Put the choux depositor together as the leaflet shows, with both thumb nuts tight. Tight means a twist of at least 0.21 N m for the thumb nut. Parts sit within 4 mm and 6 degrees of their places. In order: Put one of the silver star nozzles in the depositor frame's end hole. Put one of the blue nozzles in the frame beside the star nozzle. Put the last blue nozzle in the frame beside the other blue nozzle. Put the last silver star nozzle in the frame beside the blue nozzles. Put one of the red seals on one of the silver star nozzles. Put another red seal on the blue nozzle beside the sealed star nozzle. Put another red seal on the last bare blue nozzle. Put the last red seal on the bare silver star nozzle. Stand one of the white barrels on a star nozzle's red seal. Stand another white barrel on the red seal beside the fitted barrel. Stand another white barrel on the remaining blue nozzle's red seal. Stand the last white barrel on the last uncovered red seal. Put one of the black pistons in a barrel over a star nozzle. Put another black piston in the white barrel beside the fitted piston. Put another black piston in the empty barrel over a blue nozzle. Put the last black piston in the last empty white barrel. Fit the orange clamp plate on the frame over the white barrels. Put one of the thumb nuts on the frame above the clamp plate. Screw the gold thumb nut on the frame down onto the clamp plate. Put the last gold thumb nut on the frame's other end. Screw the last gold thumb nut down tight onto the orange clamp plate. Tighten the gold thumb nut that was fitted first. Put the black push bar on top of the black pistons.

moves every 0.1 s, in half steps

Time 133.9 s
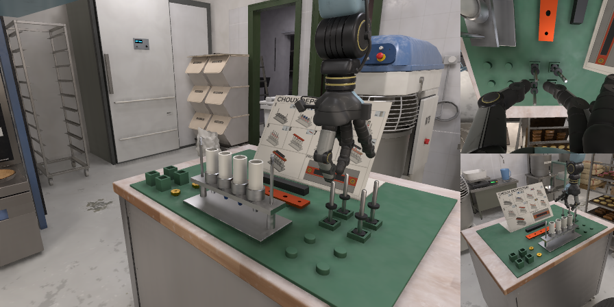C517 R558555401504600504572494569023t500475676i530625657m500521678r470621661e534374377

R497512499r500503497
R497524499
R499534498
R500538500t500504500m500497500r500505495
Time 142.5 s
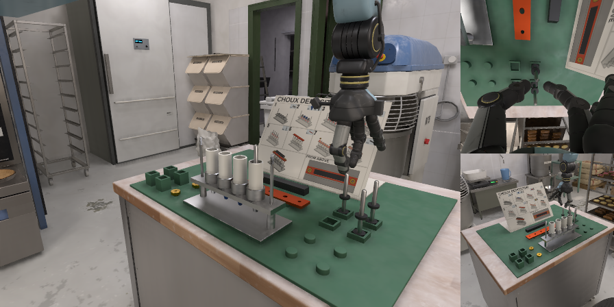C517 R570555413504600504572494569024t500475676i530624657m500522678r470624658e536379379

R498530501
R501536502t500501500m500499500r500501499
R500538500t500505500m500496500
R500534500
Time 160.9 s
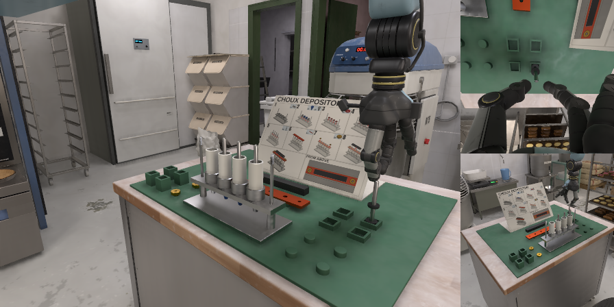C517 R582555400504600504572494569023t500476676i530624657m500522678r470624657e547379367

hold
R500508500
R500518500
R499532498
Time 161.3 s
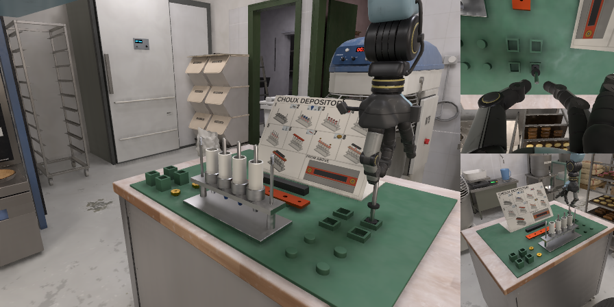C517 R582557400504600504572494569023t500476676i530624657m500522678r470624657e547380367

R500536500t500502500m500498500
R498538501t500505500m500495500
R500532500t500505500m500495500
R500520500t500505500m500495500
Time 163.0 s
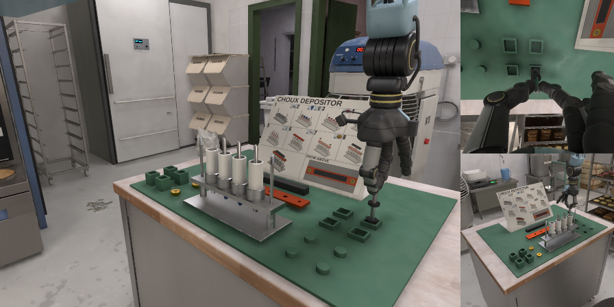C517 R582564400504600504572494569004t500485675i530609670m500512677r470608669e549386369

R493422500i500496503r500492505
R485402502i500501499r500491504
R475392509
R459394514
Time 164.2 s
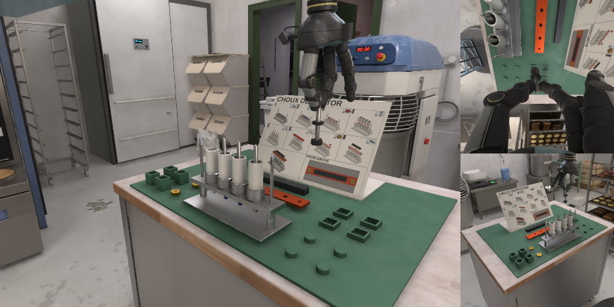C517 R546516411505600504572494569004t500485675i530603673m500512677r470595675e511344366

R390476535
R390482535
R390488536
R390492536
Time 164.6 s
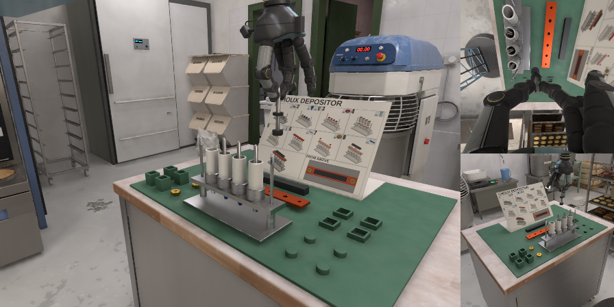C517 R527512418505600504572494569004t500485675i530603673m500512677r470595675e495339371

R390494535
R390500536
R390506536
R394518533
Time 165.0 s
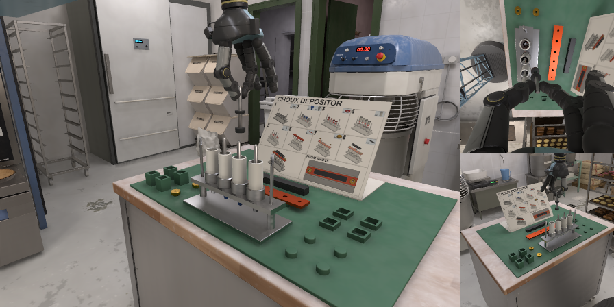C517 R505512425504600504572494569004t500485675i530603673m500512677r470595675e480339376

R402532533
R423542524
R454544517
R481536507
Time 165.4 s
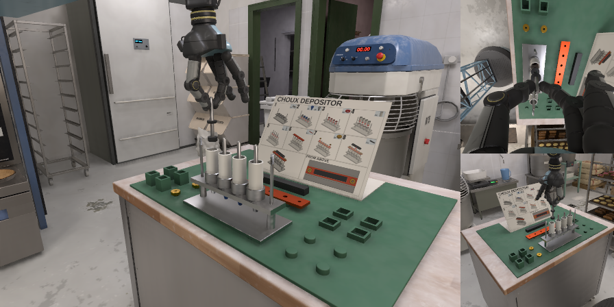C517 R486520431505600503572494570004t500485675i530603673m500512677r470595675e469344385

hold
hold
hold
hold
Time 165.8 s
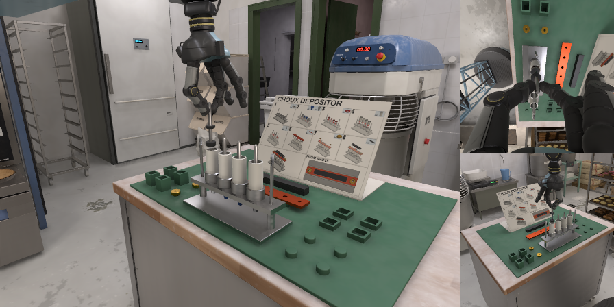C517 R485522431504600504572494570004t500485675i530603673m500512677r470595675e470346386

R501506502
R501514502503500501500
R500520500
R502524499
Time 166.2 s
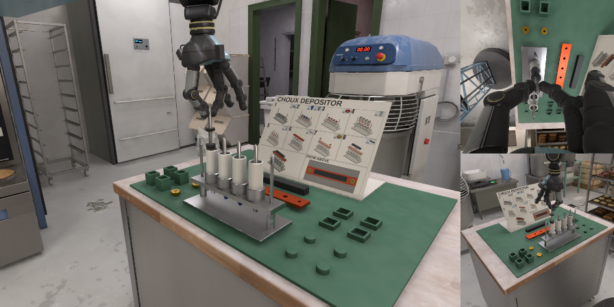C517 R485524431504600505572494570004t500485675i530603673m500512677r470595675e471347388

R502528499
R500534500
R500544500
R500548500
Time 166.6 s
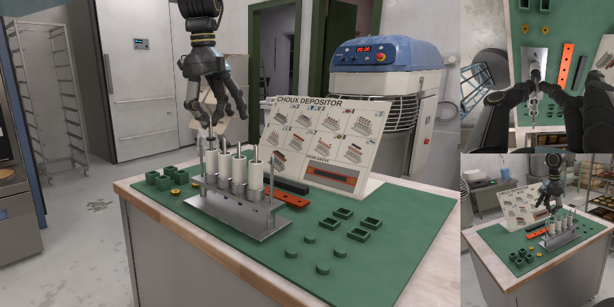C517 R485530431504600505572494570004t500485675i530603673m500512677r470595675e472353393

R500550500
R500546500
R499540498
R499530498
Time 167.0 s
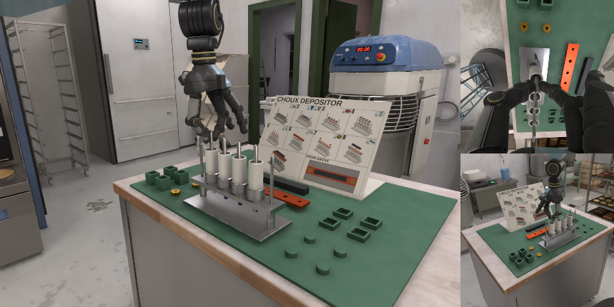C517 R485540432504600505572494570004t500485675i530603673m500512677r470595675e473361399

R499516498
hold
hold
hold
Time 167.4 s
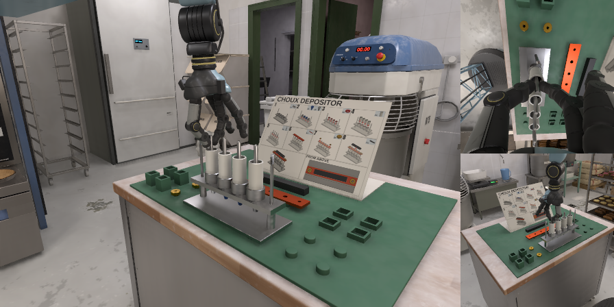C517 R485543431504600505572494570004t500485675i530603673m500512677r470595675e474362400

Rt500510496i500503498m500485494r500499501
Rt500504499i500501499m500495498r500500501
R500498500t500499500i500501500m500501500r500500499
Rr500500499
Rt500499500
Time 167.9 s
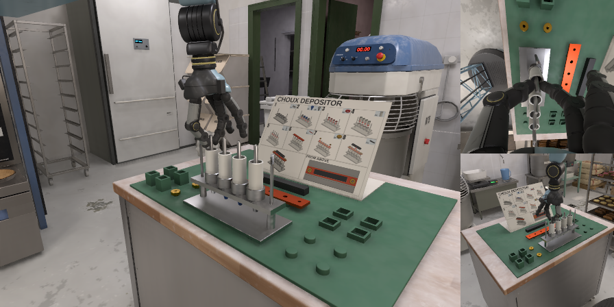C517 R485543431504600505572494570008t500483676i530603674m500514678r470595675e473362400

R502496499t500499500i500501499m500500499r500501500
R502484499t500497500i500502499m500503500r500504499
R500472500t500493500i500509494m500507500r500511495
R500466500i500514490r500516491
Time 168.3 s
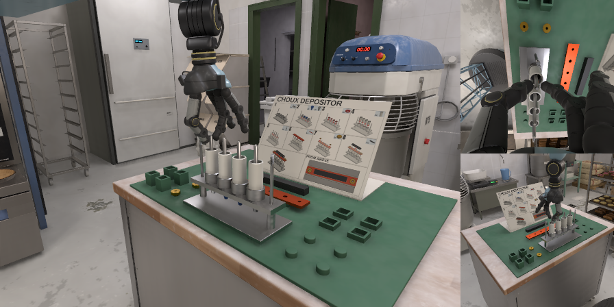C517 R485539431504600505572493570016t500479676i530608670m500518678r470602672e473360398

R500466500t500496500i500512491m500504500r500516490
R500480500t500499500i500509493r500515490
R500492500r500511492
Ri500505496r500508494
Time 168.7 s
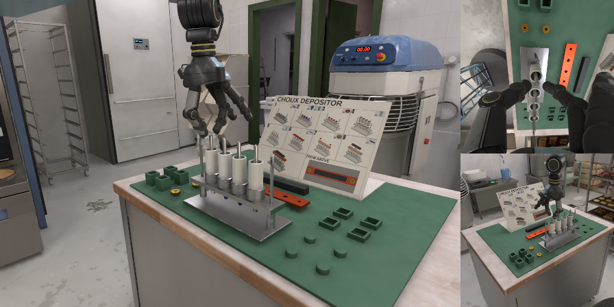C517 R485536431504600505572494570021t500477676i530614666m500521678r470619661e472356395

Rr500506495
Ri500505496
Rt500497501i500502498m500504501r500501499
Rt500480506i500494504m500520505r500492507
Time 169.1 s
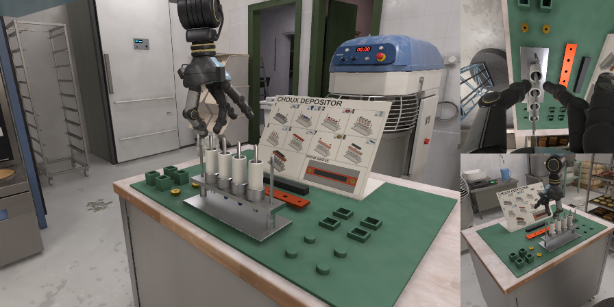C517 R485536431504600505572494570024t500475677i530616664m500523679r470623658e472356395

Rt500460507i500485510m500539506r500479515
Rt500444501i500480511m500556501r500471518
Rt500450496i500485507m500551495r500475514
Rt500466494i500493502r500485507
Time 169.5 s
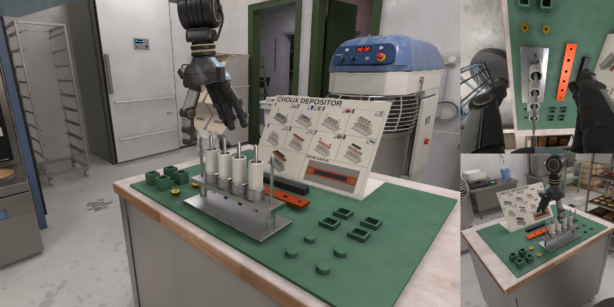C517 R485536431504600505572494570138t500421680i530589681m500582681r470595676e472356395

Rt500482495i500501498
Rt500489496i500504497
Rt500494497i500504496
R503496501t500501498i500501496m500497499r500496500
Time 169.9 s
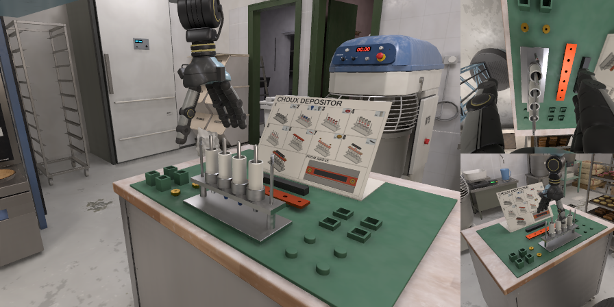C517 R485536431504600505572494570152t500408676i530587681m500590678r470591678e472356395

R506490501t500506500i500496497m500493500r500493501
R513486506t500509500i500493498m500491500r500490500
R525486510t500510500i500491499m500490500r500490500
R537490514498502501500t500510499i500490499m500490499r500490499
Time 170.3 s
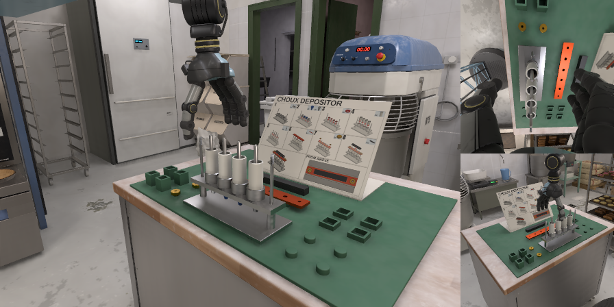C517 R488534432504600505572494570139t500417677i530579679m500580678r470579679e474355394

R548492520t500508499i500490499m500490499r500490499
R554494523t500507500i500490500m500490500r500490500
R558496525498500501500t500506500i500490500m500490500r500490500
R559502522t500507500i500489500m500489500r500489500
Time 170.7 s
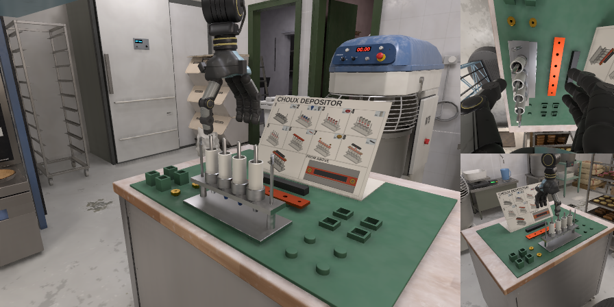C517 R499532438503600503572495569115t500427676i530565678m500565678r470565678e481356393

R559508522498500501500t500508499i500489500m500489500r500488500
R557516523t500508499i500489500m500489500r500488500
R553524521498500501500t500509499i500489500m500488500r500489500
R549534519t500509500i500488500m500488500r500489500
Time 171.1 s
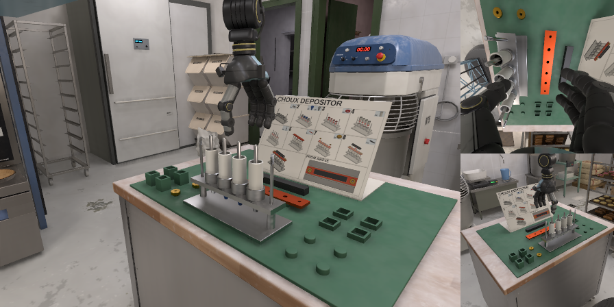C517 R511536442502600502572497569092t500436676i530552678m500551678r470551678e490361395

R544542517t500510500i500488500m500488500r500489500
R537548514500500500500t500511500i500488500m500489500r500488500
R532552513t500511500i500495500m500495500r500495500
R526554512t500510500i500495500m500495500r500495500
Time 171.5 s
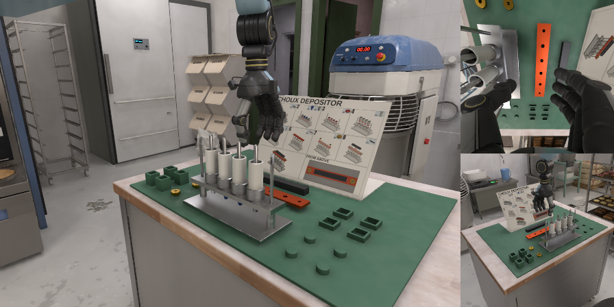C517 R517545445502600501572498569071t500446676i530540678m500541678r470541678e497371399

R520558509t500510500
R516560507t500506500i500499500m500500501r500499500
R514560503i500497500m500498500r500497500
R512560504t500501500i500499500m500499500r500499500
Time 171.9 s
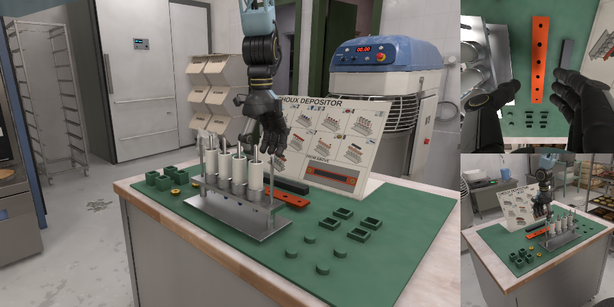C517 R521558446502600501572498569061t500455676i530538678m500539678r470538678e501381404

R509560504t500504500
R507562503t500502500i500499500m500499500r500499500
R506560501t500508499i500496499m500496499r500496499
R503556501t500502500i500501500m500499500r500501500
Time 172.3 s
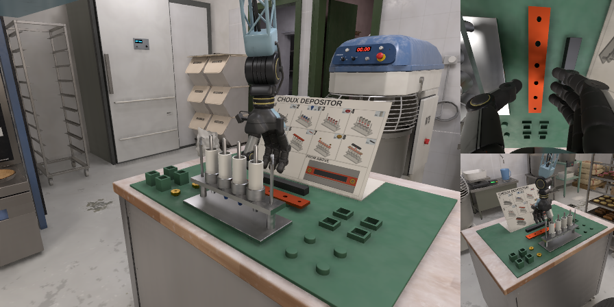C517 R523571447502600501572498569054t500459675i530536678m500536678r470536678e504393407

R503546501t500503500i500499500m500499500r500499500
R500536500t500500501i500502500m500502500r500502500
R500526500r500501500
R500516500500500500500
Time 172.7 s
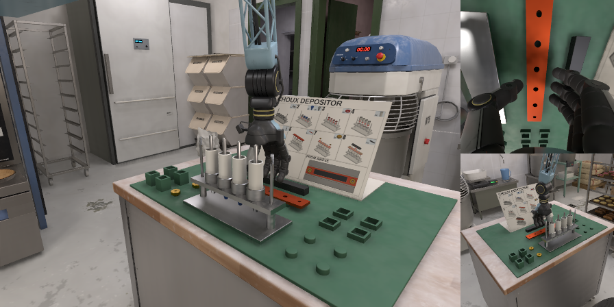C517 R523578447502600502572497569055t500460676i530537678m500538678r470537678e505400410

Ri500501500
hold
R499500498
hold
R499502498
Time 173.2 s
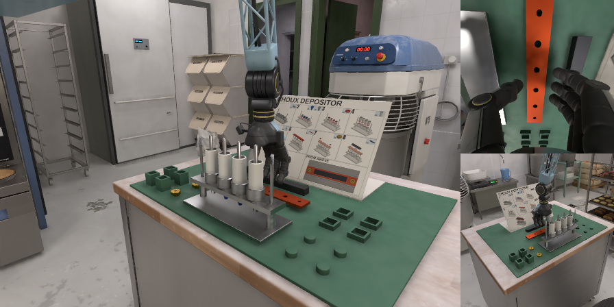C517 R523578447502600502572498569055t500460676i530538678m500538678r470537678e505401410

R501508497
R501516494
R501524497
R500526500t500502499i500499500m500499500r500499500
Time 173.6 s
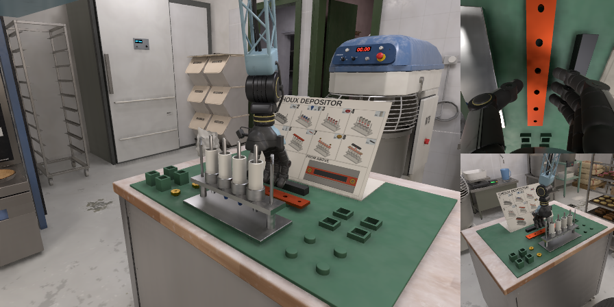C517 R523582447502600501572498569055t500460676i530538678m500538678r470537678e505403410

R500524500t500506499i500495500m500495500r500495500
R500520500i500492500m500492500r500492500
Rt500505500i500496500m500495500r500495500
Rt500504500i500496500m500496500r500496500
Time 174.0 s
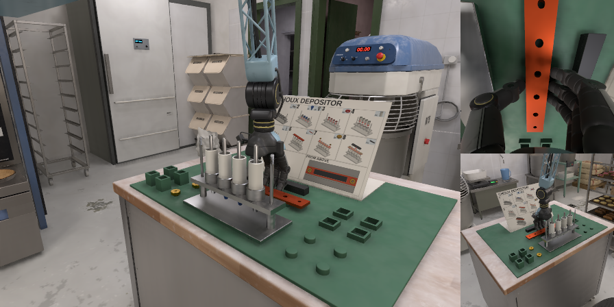C517 R523585447502600501572498569044t500465675i530532678m500532678r470532678e506407411

Rt500504500i500496500m500496500r500501500
Rt500500501i500501500m500501500r500500501
Rt500506498i500498499m500497499r500496499
Rt500514496i500494498m500494498r500492498
Rt500519494i500490498m500490498r500490497
R500500500
Rt500518495i500490498m500490498r500489498
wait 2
R500494500
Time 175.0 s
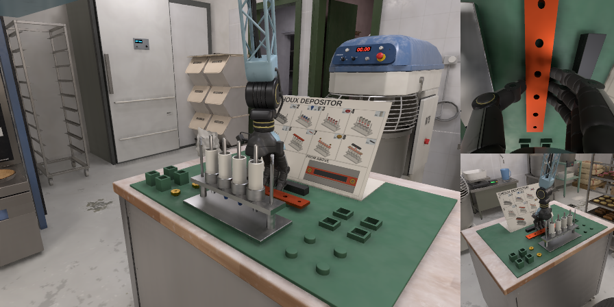C517 R523585447502600502572497569039t500468675i530530678m500530678r470530678e505407411

R500484500
R502460499
R501434497
R498410497
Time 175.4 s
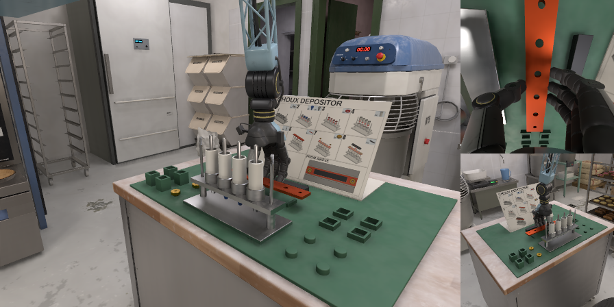C517 R523578447502600502572497569039t500468675i530530678m500530678r470530678e505400410

R494398494
R493394493e491406463
R492394486e489408460
R487396480
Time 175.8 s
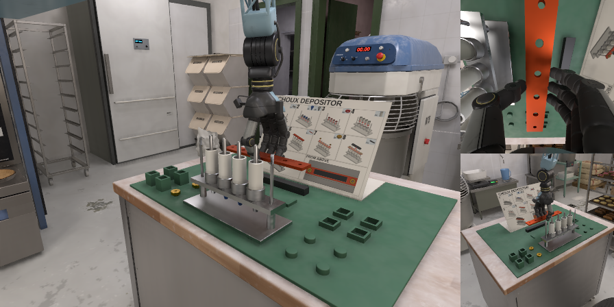C517 R521555444502600502572497569039t500468675i530530678m500530678r470530678e502382403

R481396474
R472404463
R467414455
R459434441
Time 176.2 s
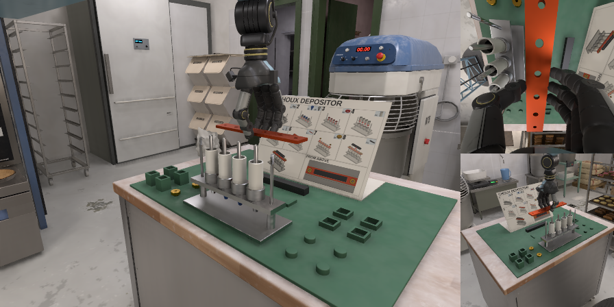C517 R516537437502600502572497569039t500468675i530530678m500530678r470530678e497363394

R454454434
R459476441
R469490458
R485500479
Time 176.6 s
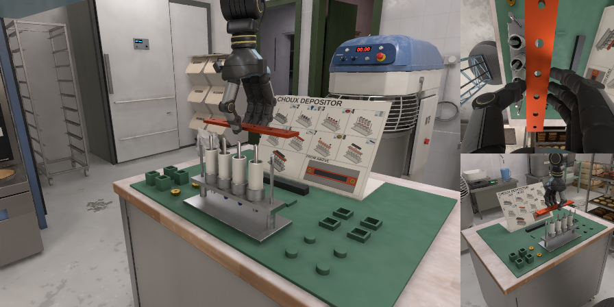C517 R508532426502600502572497569039t500468675i530530678m500530678r470530678e492355388

R496500493
hold
hold
hold
R489498490
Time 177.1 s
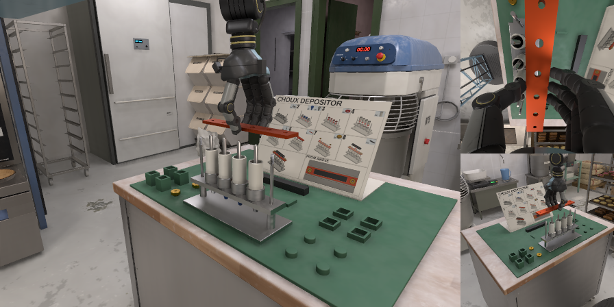C517 R508532426502600502572497569039t500468675i530530678m500530678r470530678e492354388

R479500478
R468502468
R466504465
R468512468
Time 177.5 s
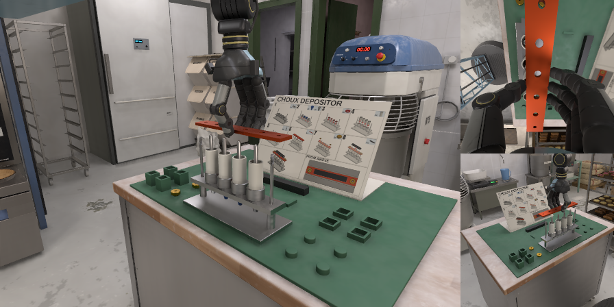C517 R503533420502600502572497569039t500468675i530530678m500530678r470530678e489353388

R475520475
R486522485
R494520494
R499518498
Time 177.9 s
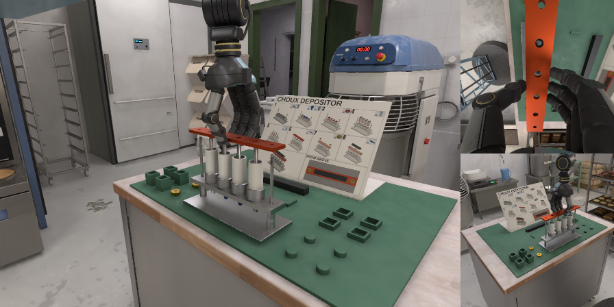C517 R499537417502600502572497569039t500468675i530530678m500530678r470530678e488356391

R500518500
R500516500
R500514500
R502508499
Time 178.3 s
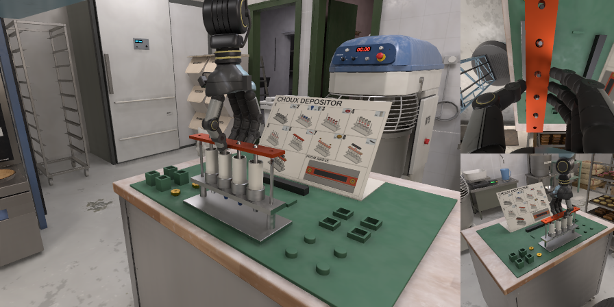C517 R499541417502600501572498569039t500468675i530530678m500530678r470530678e489359393

hold
R500500500
hold
hold
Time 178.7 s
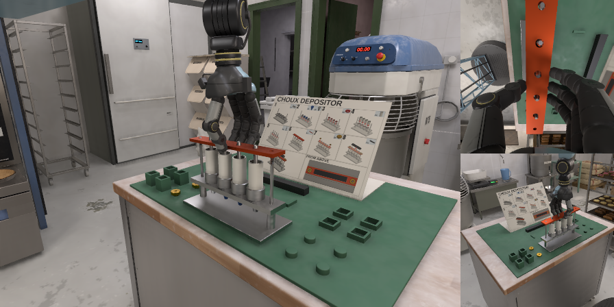C517 R499542417502600501572498569039t500468675i530530678m500530678r470530678e488359394

R502498499
hold
R502498499501498502500
hold
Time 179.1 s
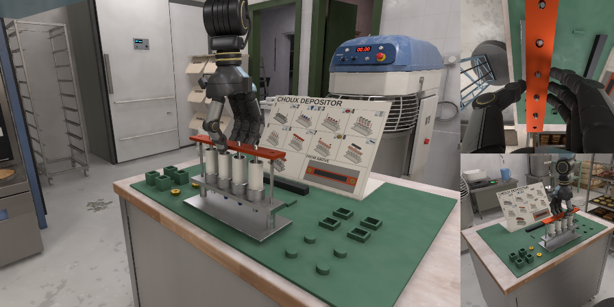C517 R499542417502600501572498569039t500468675i530530678m500530678r470530678e489359393

R501500502
R500498500500502500500
R498498501
hold
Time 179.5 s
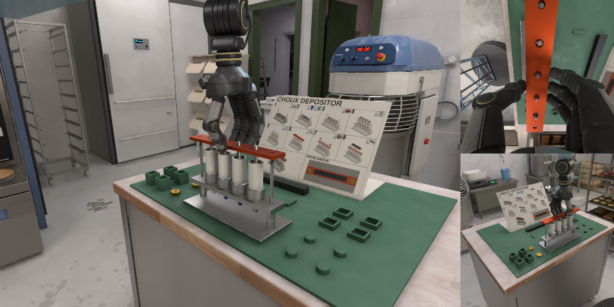C517 R499542417502600501572498569039t500468675i530530678m500530678r470530678e489359393

R498498501
R497498499
hold
R498498497500498500500
hold
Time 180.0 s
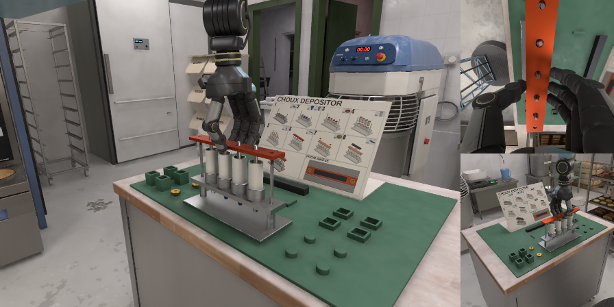C517 R499542417502600502572498570039t500468675i530530678m500530678r470530678e489359394

R500498496500500500500
R500498496500502500500
R501498497
R501498497
hold
